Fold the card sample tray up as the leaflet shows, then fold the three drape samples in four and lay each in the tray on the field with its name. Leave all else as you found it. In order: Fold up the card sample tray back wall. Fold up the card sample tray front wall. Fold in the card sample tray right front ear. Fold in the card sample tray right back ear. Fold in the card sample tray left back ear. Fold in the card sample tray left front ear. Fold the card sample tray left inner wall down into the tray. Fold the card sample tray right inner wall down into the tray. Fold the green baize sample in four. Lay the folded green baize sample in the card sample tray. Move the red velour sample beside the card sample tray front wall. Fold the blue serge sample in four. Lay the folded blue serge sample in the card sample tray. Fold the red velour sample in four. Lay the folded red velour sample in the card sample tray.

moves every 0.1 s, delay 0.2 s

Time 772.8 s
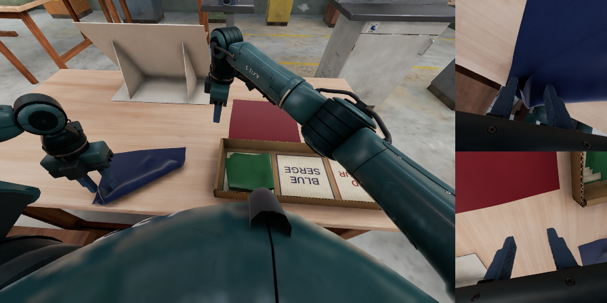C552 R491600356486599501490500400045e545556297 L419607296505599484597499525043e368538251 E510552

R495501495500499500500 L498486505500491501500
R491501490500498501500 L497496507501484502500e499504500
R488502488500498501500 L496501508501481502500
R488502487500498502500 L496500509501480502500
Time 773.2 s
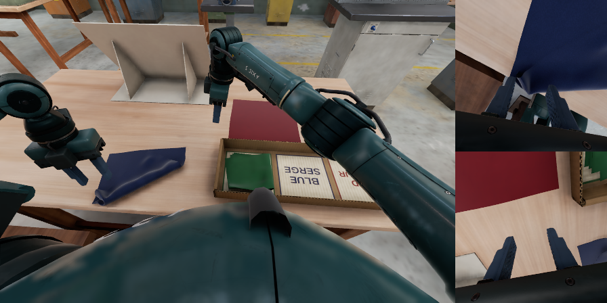C552 R491600355486599501491500400045e545556297 L419599297506599485595499530045e368538250 E510552

R487501487500497502500 L496500509501480502500
R488501487500497502500 L497501509502480502500
R488502487500497502500 L497501508502481501500
R489502488 L496501508501480501500
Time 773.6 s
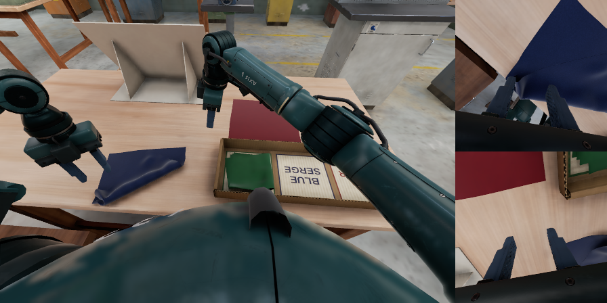C552 R486600350484599501494500400045e546559297 L417599301507599488583501556045e368538249 E510552

R489501488500498502500 L496501509501480502500
R488500487500497502500 L496501509501481502500
R488501487499497502500 L497501509501481502500
R488501488499497501500 L496501510501480502500
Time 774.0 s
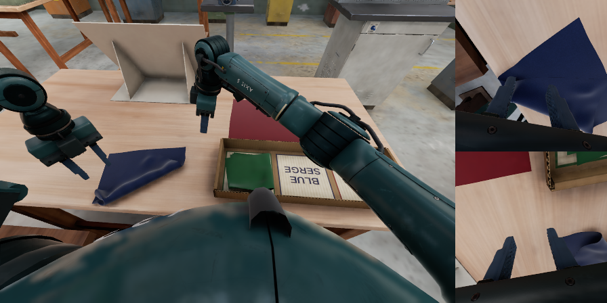C552 R481601345481598501498500400045e546562296 L416600304507599492564502577045e368538249 E510552

R487501488500497501500 L496501510502480502500
R487500487500498502500 L496500509502480502500
R488501487500498502500 L497500508501481502500
R488502487500497502500 L497501509501480502500
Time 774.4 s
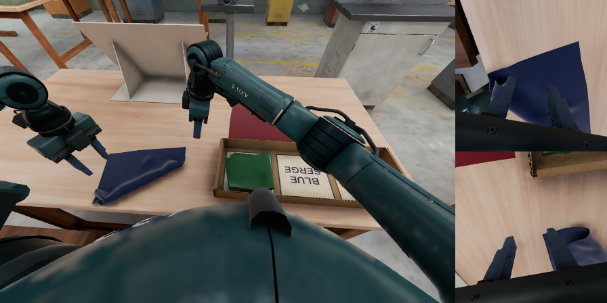C552 R476601339479598500502500400045e545564295 L414600308506600496539502592045e368538250 E510552

R488502488 L496501509501480502500
R487502487500498502500 L495501509502480501500
R488501487500497502500 L495500509502481501500
R488502487 L496501509501482502500
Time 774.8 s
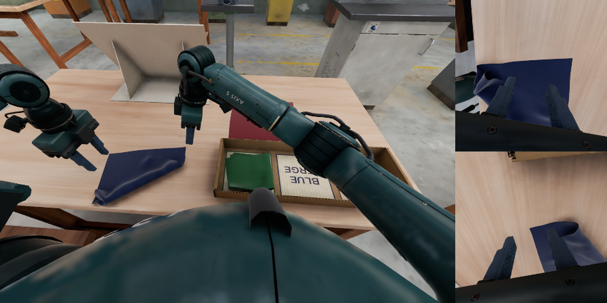C552 R471602334477597499505500400045e544566294 L413600312504600499511501599045e368539252 E510552

R489505489500498501500 L497505508500488501500
R490508490 L498510507
R491510491 L499512507
R492509492 L500511507
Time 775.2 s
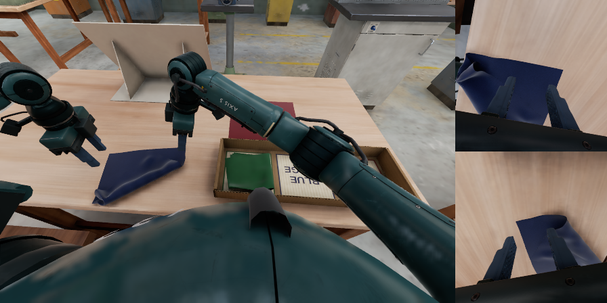C552 R466603329475597498509501400045e542568293 L411601316502600501487499599045e368539253 E510552

R495506495 L500507505
L500502502
hold
hold
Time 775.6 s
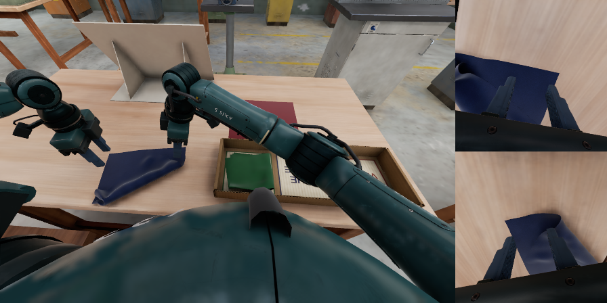C552 R463606326475597498509501400045e541570292 L411606319503600501487500599045e369540256 E510552

hold
R501503500500501499497 L501503500
R502506500 L501506500
R502508500500501498500 L501509499
R501508501 L501509499501500501500
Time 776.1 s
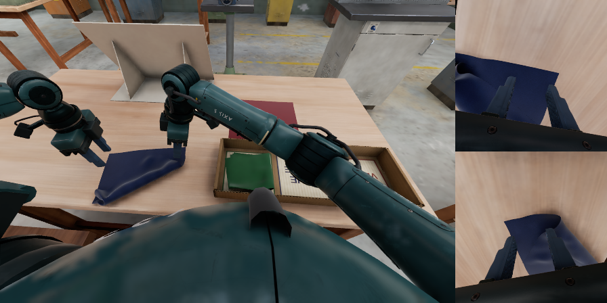C552 R463607325475597498508501400042e540570292 L411606319503600501487499599045e368540256 E510552

R500508501500500499500 L501508500
R501509500500500499500 L501508500
R501510498 L501508500
R500511497 L501508500
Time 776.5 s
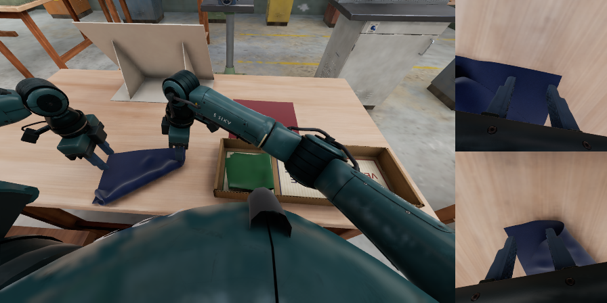C552 R463611326477597498508500400042e540571292 L411610319502600502487498599045e369541256 E510552

R500507497 L501505500
R500503499
L500500500
hold
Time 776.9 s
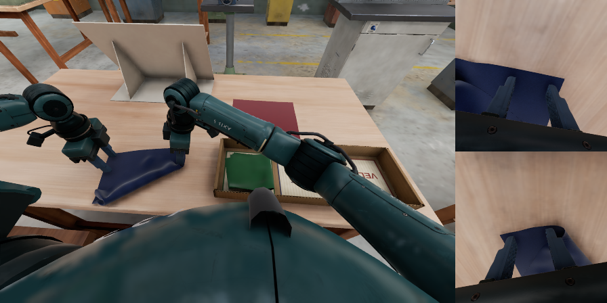C552 R463614325478597499508500400042e541573291 L412612319502600502487498599045e369541257 E510552

hold
L500501500
R499502499 L500504500
R499504499 L500506500499501499500
R499505499 L500506500
R499505499 L500506500
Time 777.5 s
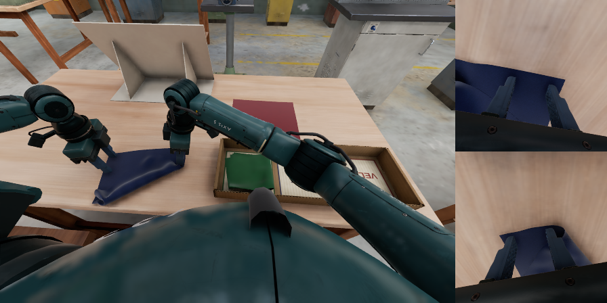C552 R463615325478597499508500400042e540573291 L412613318502600502487498599045e369541257 E510552

hold
R499504499499500499500
L500504500
R500504500
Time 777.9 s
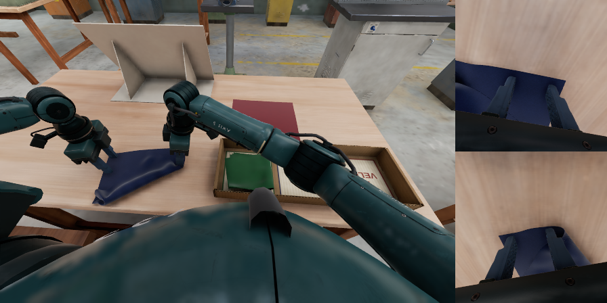C552 R463615325477597499508501400042e540573291 L412614319502600502488499599044e369542258 E510552

L500503500
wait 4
R500504500500500500497 L500503499500500499497
hold
L500503500499500500497
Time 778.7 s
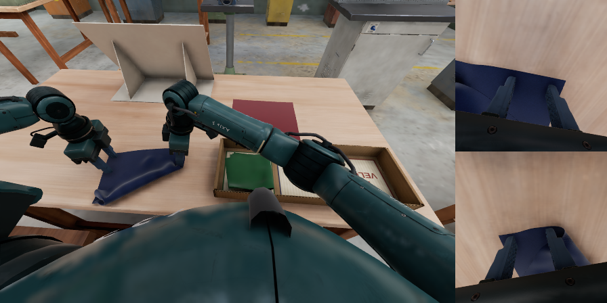C552 R463615324478598499508500400042e540573291 L412614319502600502488499599045e369542258 E510552

R501503501499500500497 L500503500
L500503500500499500497
R500504501500501500497
L500503499500500500497
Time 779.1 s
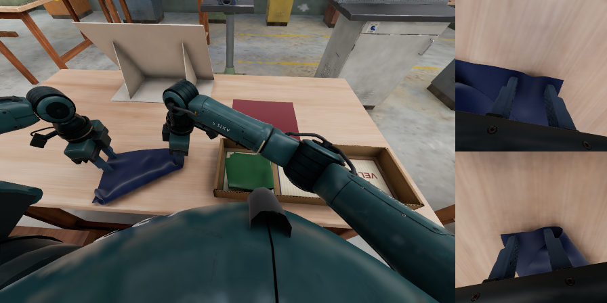C552 R463615324478597498508500400036e540573291 L412614319503600501488499599036e369542258 E510552

R501503500500500499497
L499503500499500500497
R500504500500500500497
L500503500500500500497
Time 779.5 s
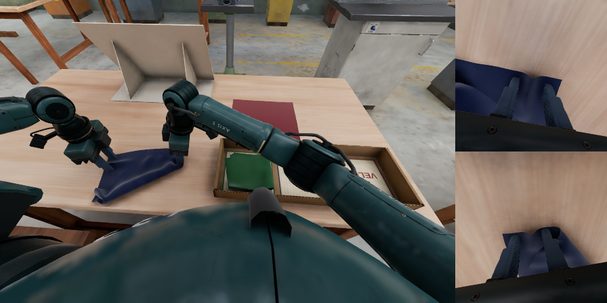C552 R463615324478598499508500400031e540573291 L412614319502600502487499599031e369542258 E510552

R500504501499500500497
L500503500500500499497
R501503501500500499497
L499503500499500500497
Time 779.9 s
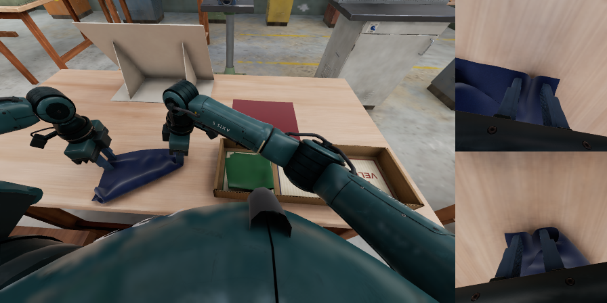C552 R463615324478597498508500400025e540573291 L412614319502600502487498599025e369542258 E510552

R501504500500500500497
L499503500500500500497
R500504500499501500497
L499503499500500500497
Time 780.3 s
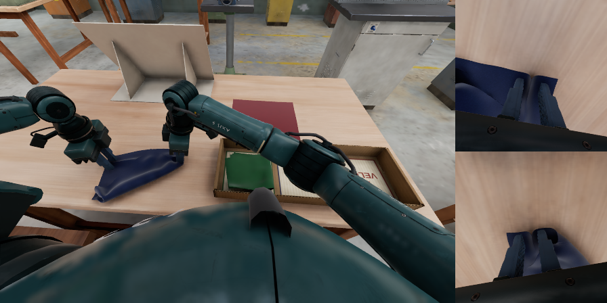C552 R463615324478597499508501400020e540573291 L412614319503600501488499599020e369542258 E510552

R501504501500500499497
L500504499499500500497
R501503500500500500497
L499503500499499500497
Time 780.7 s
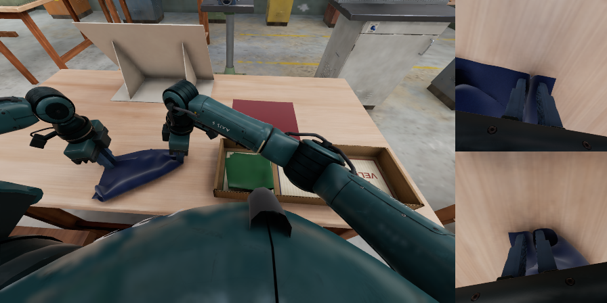C552 R463615324478598499508500400014e540573291 L412614319503600502488498599014e369541258 E510552

R500504501499500500497
L500503500500500500497
R500504500500500499497
L500503499500500500497
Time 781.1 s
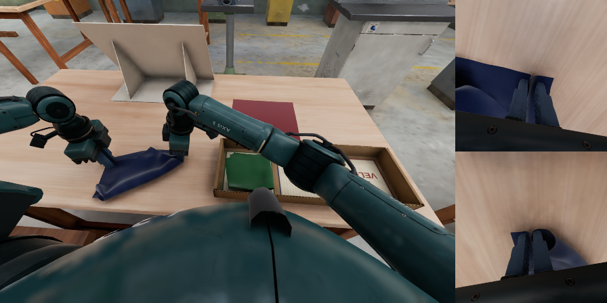C552 R463615324478597498508500400008e540573291 L412614319502600501487499599008e369542258 E510552

R501503501
L499503500
R501504501
hold
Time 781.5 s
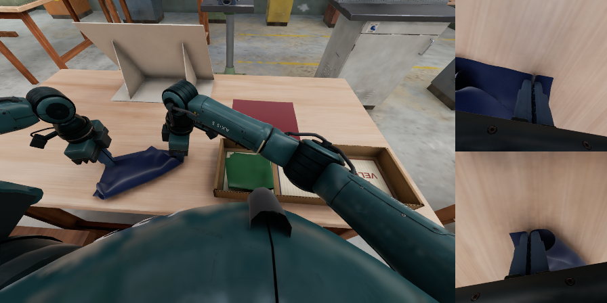C552 R463615324478598499508500400002e540573291 L412614319502600502487498599002e369542258 E510552

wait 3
R500504501500500500497e503495503 L499503500499500500497
Re508483509
Re510474512
R501504501499501500505e509471512 L499503500500500500505
Re506468511
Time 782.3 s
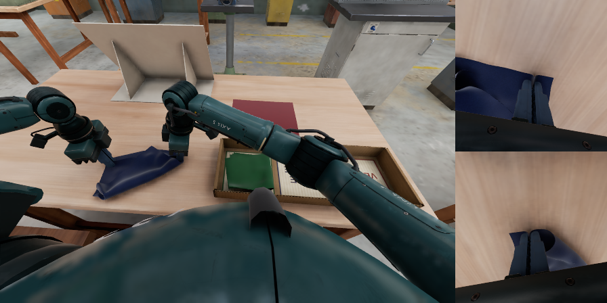C552 R462615324478598499508501400002e541570293 L412614319502600501487499599002e369542258 E510552

Re504467509
Re501466507
Re498466505
Re494467503
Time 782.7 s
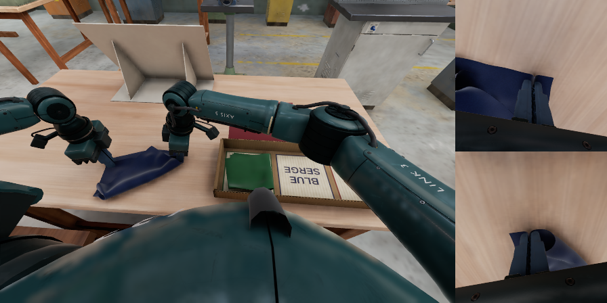C552 R463615324478598499507500400002e544557297 L412614319502600502487499599002e369542258 E510552

Re491468501
Re490469498 Le500499501
Re488470496
R501502501e488476496 L499502500
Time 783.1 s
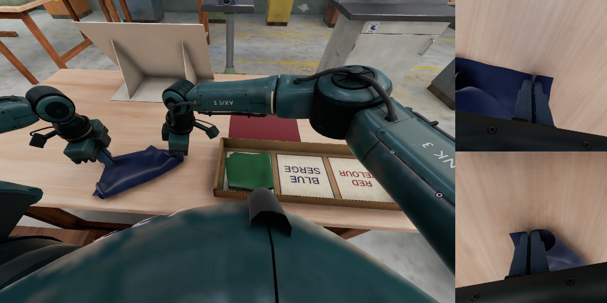C552 R463615324478597498507500400002e542542299 L412614319502600502487499599002e369542258 E510552

R501499501 L500498501
R501495501 L501494501
R501491501 L502490501
R502487500 L502487501
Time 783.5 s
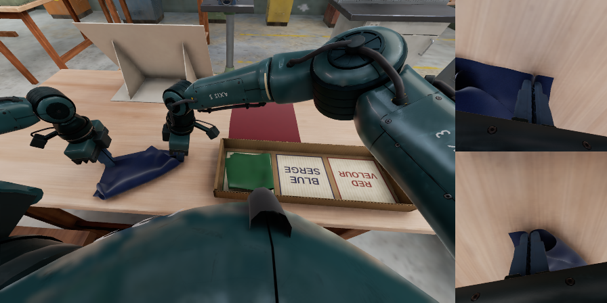C552 R463615324478598498507500400002e538533297 L412614319502600501487499599002e369542258 E510552

R504484499500501500500 L503484502500501500500
R505480499500502500500 L504481502500502500500
R505478499500502500500 L506479501500503500500
R506478499500502500500 L505479501
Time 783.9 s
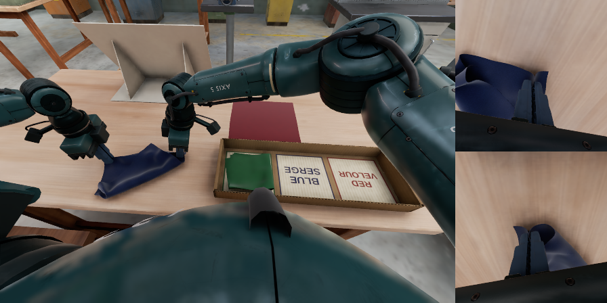C552 R464610324478598498507500400002e540529297 L413609319502600501488499599002e369541258 E510552

R505479498500502500500 L505480502500502500500
R505480498500502500500 L505481502500502499500
R505481499500502499500 L505480503500502500500
R506481498500502500500 L505480502499502500500
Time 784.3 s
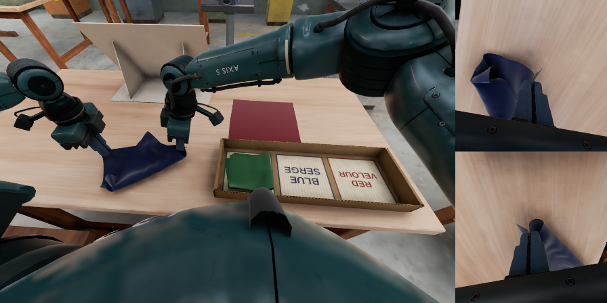C552 R466601324478597499504500400002e543522296 L415600320502600502491499600002e369541258 E510552

R507480495499502500500 L507480500499502500500
R508480494499503500500e508480494 L508480499500503500500
R508481493 L508480498500503500500
R508482493500502500500 L507481498500502500500
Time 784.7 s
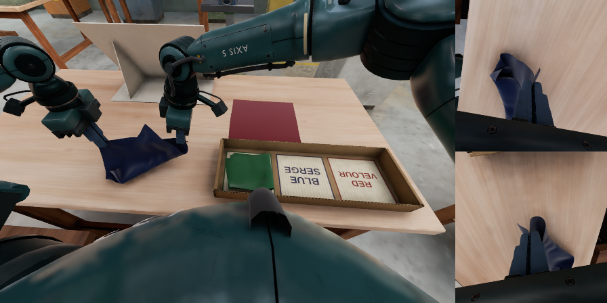C552 R469593323478598500501500400002e547517295 L417592320503600501494499600002e370541260 E510552

R508482493500503500500 L507481498500502500500
R508481494500503500500 L508481498500503500500
R507481493500502500500 L508481498500503500500
R507481493500502500500 L508481498500502500500
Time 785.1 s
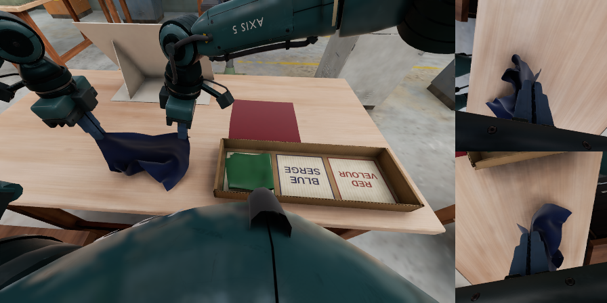C552 R472585320478598501497500400002e551509292 L421583320503600501498499600002e370541263 E510552

R507481493500503500500 L508481498500502500500
R506482493 L507483497500502500500
R505485490499502500500 L505486493499502500500
R504488489 L504488490499502500500
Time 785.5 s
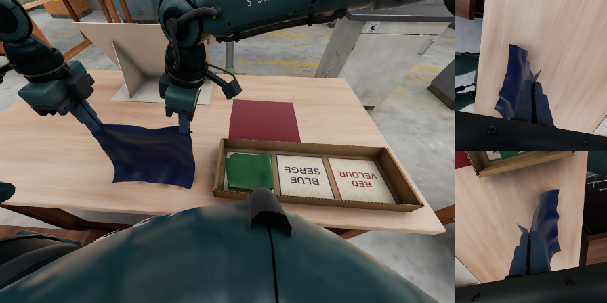C552 R475576317478597502493500400002e555503290 L424575319503600501501499600002e371541266 E510552

R503489488500501500500 L503489490
R503488488500501499500 L503489490500501500500
R503488487500502499500e502483488 L503489490500501500500
R504488488500502500500e500479484 L503489490500502500500
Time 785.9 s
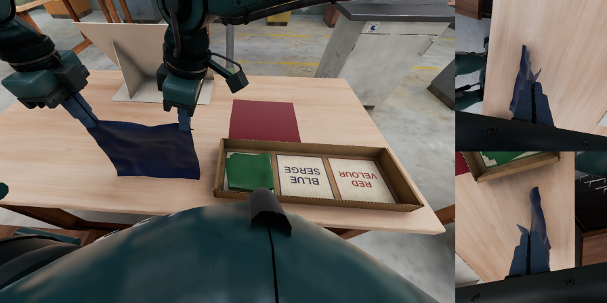C552 R477571313478597502491500400002e557499287 L426569315503600501504499600002e372541267 E510552

R504489487e500479483 L503489490
R503489487500501500500e499480483 L504488490500502500500
R504490488500502500500e499481483 L504488491
R503491490e499484485 L503491492
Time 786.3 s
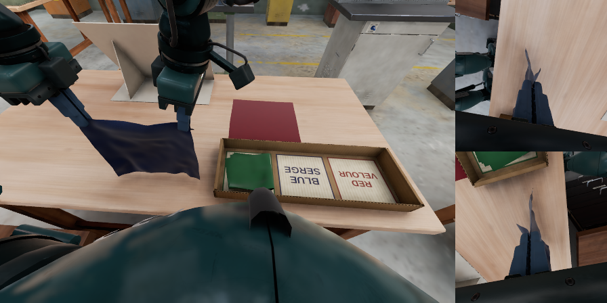C552 R478566307478598503489500401002e558491281 L427565311503600501506499600002e372540267 E510552

R502495495
hold
hold
R500500500 L500500500
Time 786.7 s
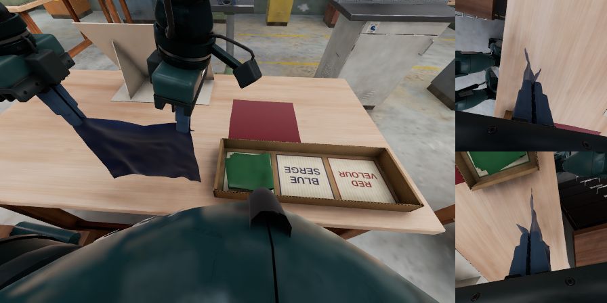C552 R479562303478598503487500401002e558485276 L428561308503600501507499600002e372539268 E510552

L500500500500501500500
hold
L500500500
hold
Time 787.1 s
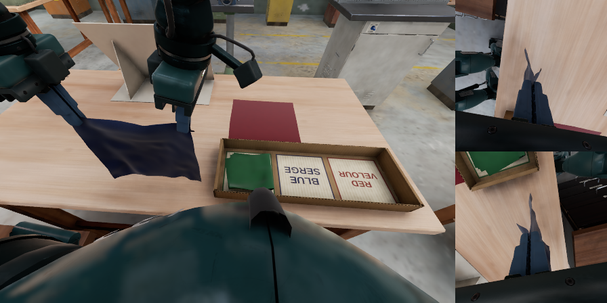C552 R479563303478598503487500401002e558485276 L428561308503600501507499600002e372539267 E510552

hold
hold
hold
hold
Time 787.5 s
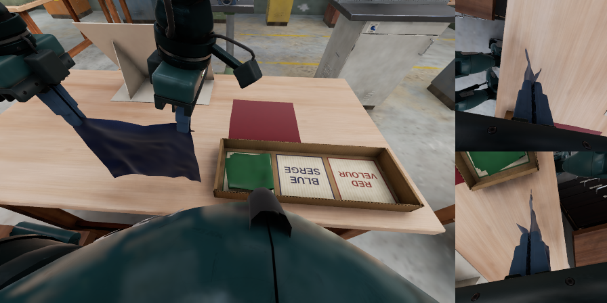C552 R479562303478598503487500401002e558485276 L428561308503600501508499600002e372539267 E510552

hold
hold
hold
hold
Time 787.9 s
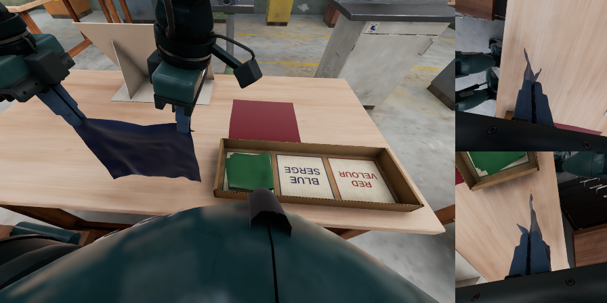C552 R479562303478598503487500401002e558485276 L428561308503600501508499600002e372539267 E510552

R500506500 L501506501
R499511501e494500499 L502512502
R499514502e491499498 L501514503
R500513503e492499499 L501513503
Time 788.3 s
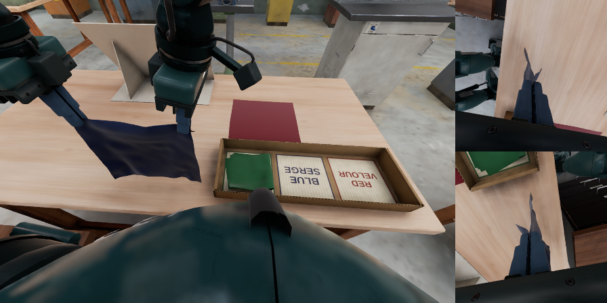C552 R479564303478598503487500401002e558485276 L428563308503600501508499600002e372539267 E510552

R500510505e495502502 L501509506
R501507509 L502507509
R501505512 L501505511
R502504512 L501505511
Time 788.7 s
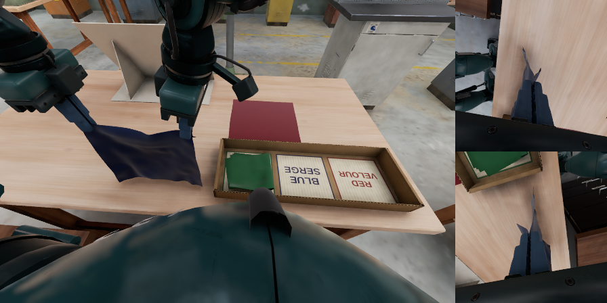C552 R479569305478598503487500401002e555485276 L429567310503600501508499600002e371540267 E510552

R502504511 L501504511
R501504511 L502504511
R500505511 L501505511
R501505512 L501506511
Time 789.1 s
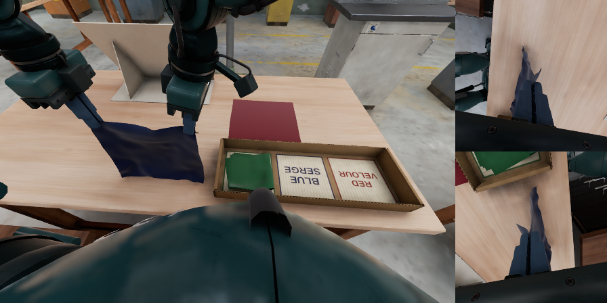C552 R480570310478598503487500401002e554487278 L429569315503600501508499600002e373541270 E510552

R502508512 L501509512
R502512513 L501512513
R501515513 L501514514e501500505
R501514513 L500514514501500500500
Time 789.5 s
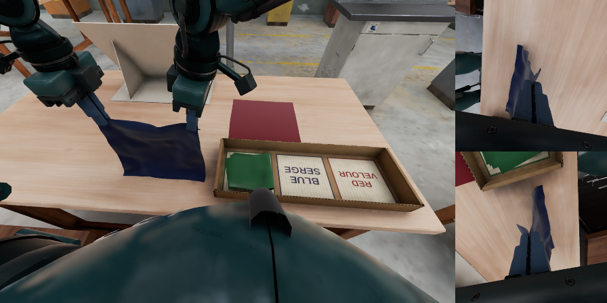C552 R480573315478598503487500401002e554490281 L430572320503600501508499600002e374542273 E510552

R502514513 L501514514
R502515514 L502515513
R501515514 L502515514
R501515514e499516511 L502514514
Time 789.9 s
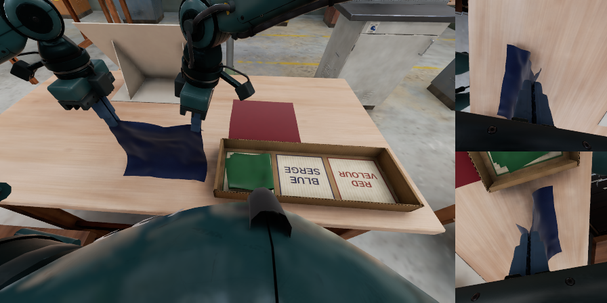C552 R481580321478598503487500401002e553495285 L430579326503600501508499600002e375543275 E510552

R500515513e500517510 L501514514
R501515513 L501515513
R501515513 L501516513
R502515513 L501516513
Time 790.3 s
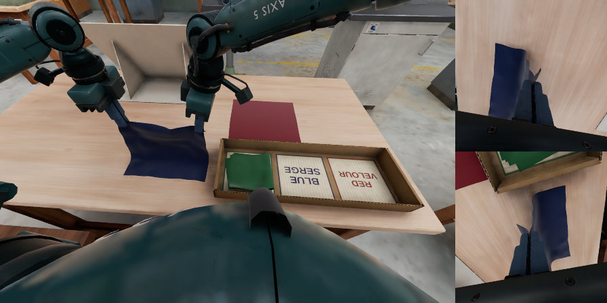C552 R481586326478598503487500401002e552501289 L431585332503600501508499600002e377545278 E510552

R502516514 L501516513
R501516514 L501517512
R501516513 L501517513
R502517513 L501516513
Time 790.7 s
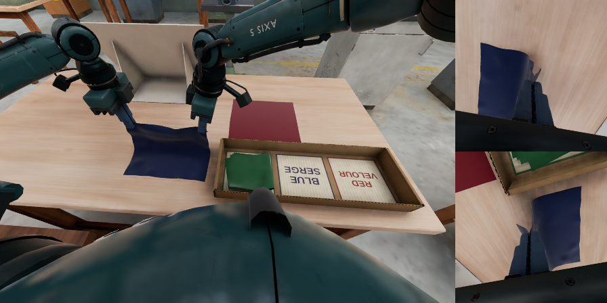C552 R482592332478598503487500401002e551507292 L431591337503600501508499600002e378547281 E510552

R502517514 L502516513
R501516513 L502516513
R500515512 L502515514
R501516512e498519506 L501514514
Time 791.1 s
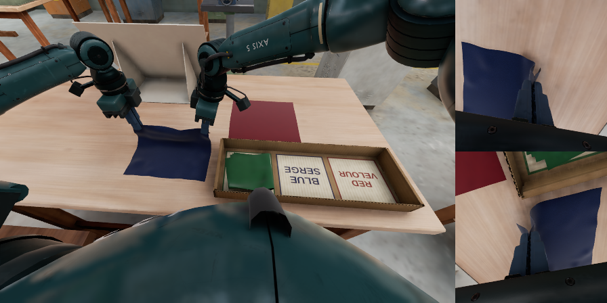C552 R482599338478598503487500401002e549514294 L432598342503600501508499600002e381550284 E510552

R501517513e500524507 L501515513
R502517513e501526507 L501517513
R501517513e498524505 L501519514
R501516513e497522503 L501518513
